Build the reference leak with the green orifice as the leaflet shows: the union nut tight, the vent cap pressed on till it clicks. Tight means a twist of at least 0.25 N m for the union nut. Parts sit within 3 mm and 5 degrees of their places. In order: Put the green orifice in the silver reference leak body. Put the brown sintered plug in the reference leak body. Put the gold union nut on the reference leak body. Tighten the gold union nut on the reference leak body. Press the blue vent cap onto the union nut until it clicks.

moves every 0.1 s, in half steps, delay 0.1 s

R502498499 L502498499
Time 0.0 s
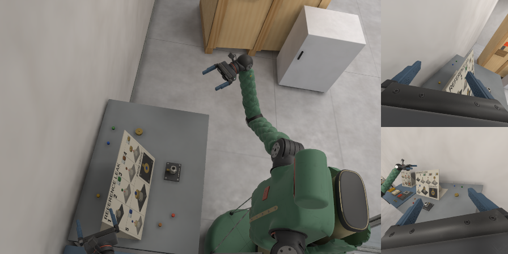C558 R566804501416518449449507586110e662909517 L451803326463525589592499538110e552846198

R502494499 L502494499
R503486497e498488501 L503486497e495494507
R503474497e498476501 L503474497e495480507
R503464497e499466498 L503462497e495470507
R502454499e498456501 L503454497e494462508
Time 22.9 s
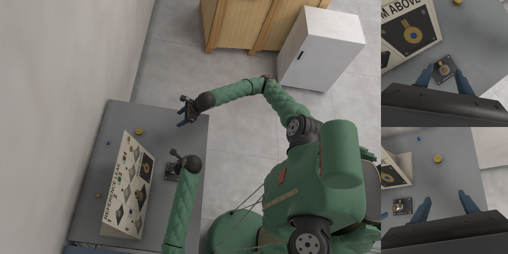C558 R525847465452588495490500599067e650837531 L528854404468588536576501565054e529835262

R405530487509422477500e372516465 L499434411504490505500
R406532489510422478500e365510460 L500446402505490506507
R406536492514422480500e363504455 L500460397504490505500
R404538496520420483500e363496449 L501470394504490505500
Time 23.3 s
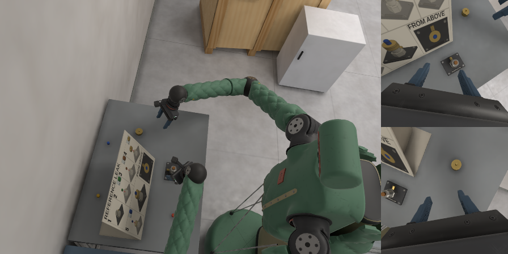C558 R504855463476595480437501578064e624839523 L527841385463585537571500571070e533828243

R411542498522420486500 L499482395505490503500
R418546500525420489500 L500494399505490503500
R436542502525424492500 L500504418504490505500
R456536504524430495500 L502510441502490506500
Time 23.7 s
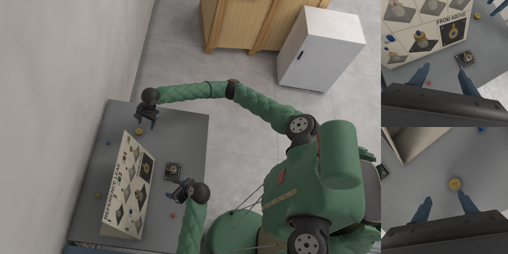C558 R485865463497599488404500529064e601835515 L527839364458583537565500576070e544825221

R476526505518448500500 L501512465504492505500
R487516503513466502500 L501510480
R497506503507484502500 L502506493501498502500
R502500499503494500500
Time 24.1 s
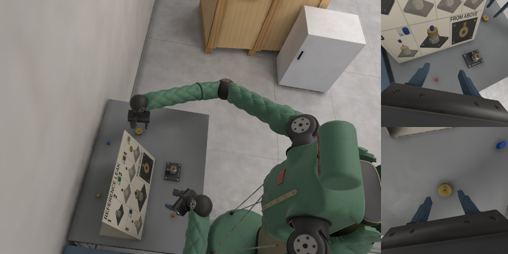C558 R480870464500600499400500496064e596832513 L526841357454581536562500579070e549826215

hold
hold
hold
hold
hold
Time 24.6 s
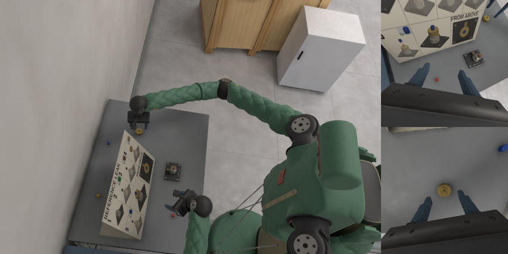C558 R480870464500600500400500494064e596832513 L526842357453581536561500579070e549826215

R503496500 L503498500
hold
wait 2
R502508499500500500497
R503520497
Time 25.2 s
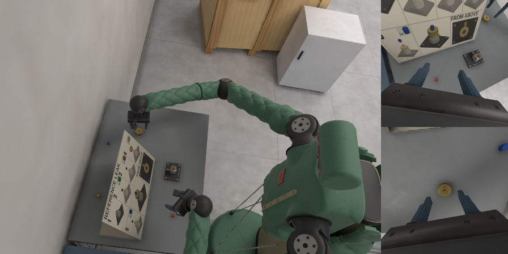C558 R480870464500600500400500495064e596832513 L526842357453581536561500579070e549826215

R502534496e496522483
R502540496501500502490
R503536497
R503528500500500500500
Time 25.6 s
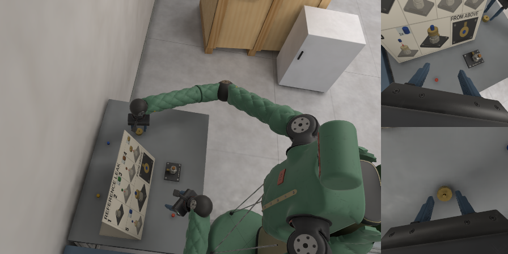C558 R480878464500600500400500495053e597835512 L526842357454581536561500579070e549826215

R503518500
R502508499
hold
R502498499500500500497
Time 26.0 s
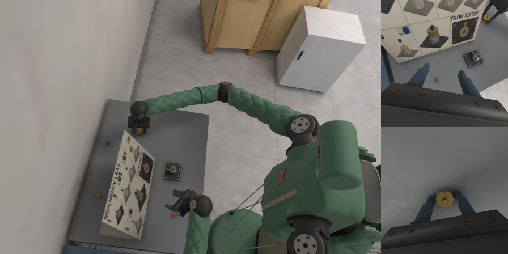C558 R480882464500600500400500495053e598836511 L526842357453581536561500579070e549826215

hold
hold
hold
hold
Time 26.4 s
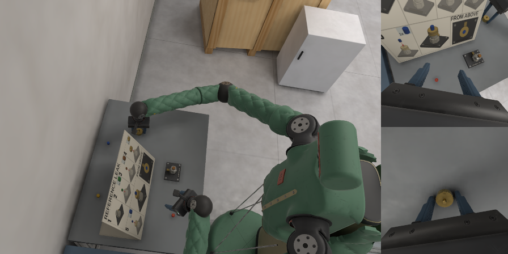C558 R480882464500600500400500495050e598836511 L526842357453581536561500579070e549826215

R502496499501500502460
R502496499501500502460
R502496499500500500490
R502496499500500500490
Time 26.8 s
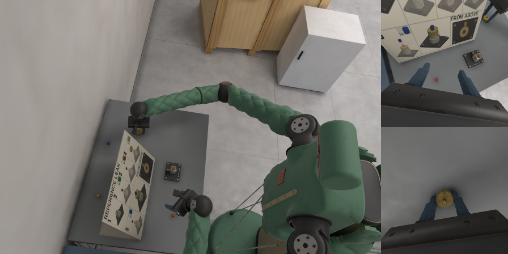C558 R480882464500600500400500495039e598836511 L526842357453581536561500579070e549826215

R504488499500500500490
R506472498
R519452486500490500500
R547434465500472500500
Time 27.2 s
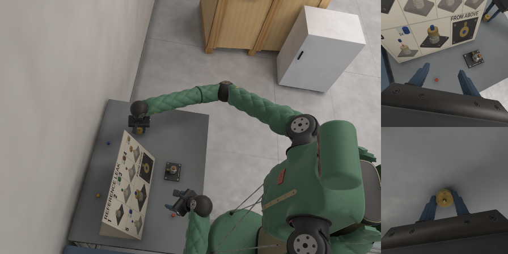C558 R482877463500600500400500492039e598834513 L526842357454581536561500579070e549826215

R571430444500446500500
R579442432499420498500e510484518
R581454422499402498500e505486512
R580466418499394498500e499484508
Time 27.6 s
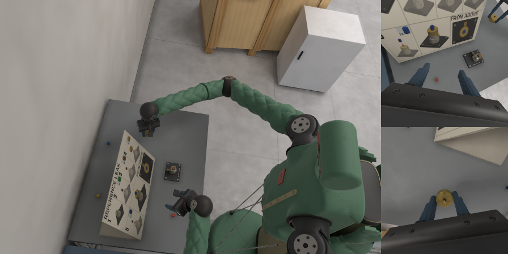C558 R497866450499600500418500442039e602830518 L527842357453581536561500579070e549826215

R577472415499394498500e494486502
R579480411499392498500
R579484408500392500500
R578490406500392500500
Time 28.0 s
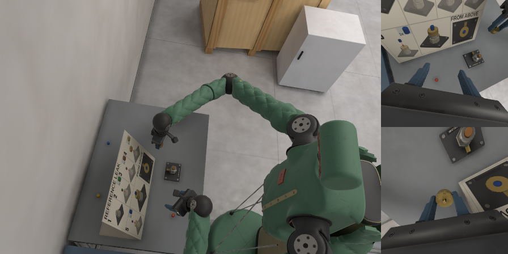C558 R513862432499600500482500402039e602827520 L526842357454581536561500579070e549826215

R573496408500406497500
R566504414500434497500
R554510422500458500500
R537518436
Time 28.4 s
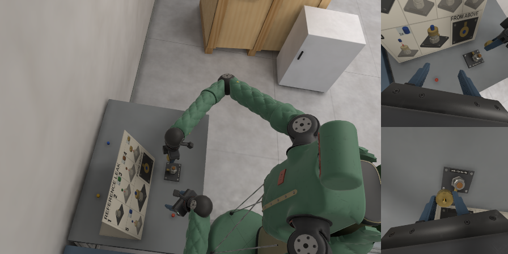C558 R527863414500600500533500406039e597828516 L526842357454581536561500579070e549826215

R523518456
R509514477499500498500
R502508490
hold
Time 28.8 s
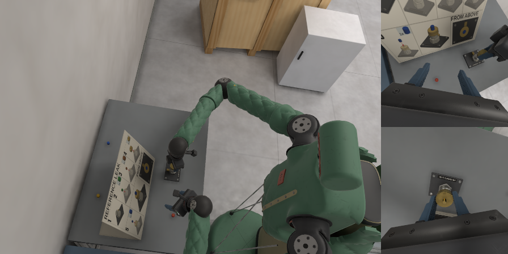C558 R529866408501600500535500406039e595831513 L526842357454581536561500579070e549826215

hold
hold
R503500500
R503502500
R503504500e500512494
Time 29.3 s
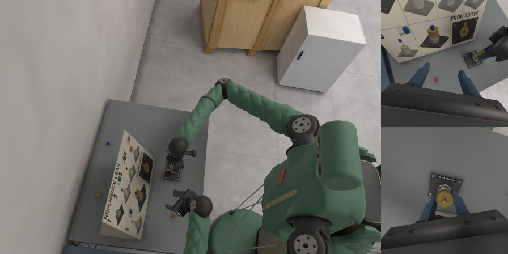C558 R529867408500600500535500406039e595831513 L526842357453581536561500579070e549826215

R503506500
R503506500
R503504500501500502500
R503504500
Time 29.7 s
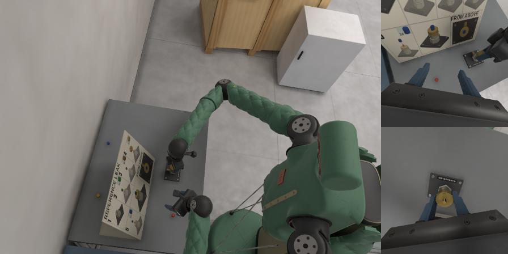C558 R529869408500600500535500406039e596833513 L526842357453581536561500579070e549826215

R502506499
R502504499
hold
hold
R502500499500546500500
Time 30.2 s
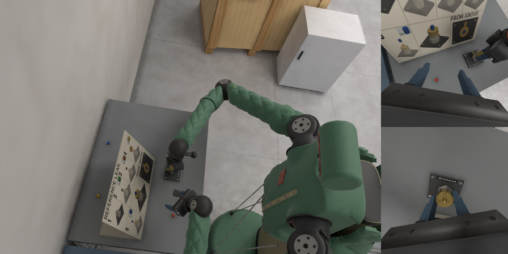C558 R529870408500600500535500406039e596833513 L526842357453581536561500579070e549826215

R502500499500594500500
R502500499500616500500e513550475
R503500500500616500500 L503496500
R503500500498618501500
